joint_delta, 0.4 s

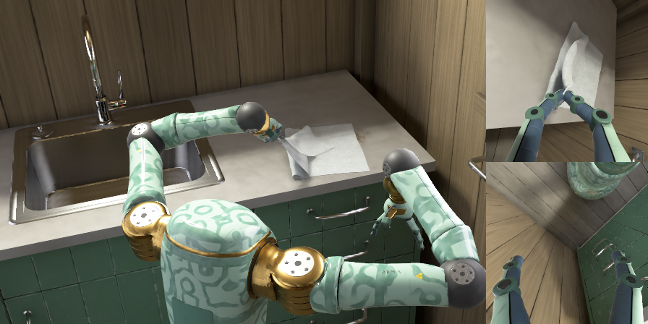R joints 110 76 -74 125 109 -111 -37, 303 -258 986, 0 0 -100, 0 100 0, 83, tips 0 -50 96, 0 49 97. L joints 113 43 -84 111 -120 87 39, 501 122 1035, 74 7 -67, 61 -50 62, 0, tips 0 1 97, 0 -5 100. Torso joints 273. Camera -764 -604 1856, 71 47 -52, 51 -86 -7

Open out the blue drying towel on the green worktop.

R497501498502497504499500 L464629516614500493650501t500487493i500523486 T502
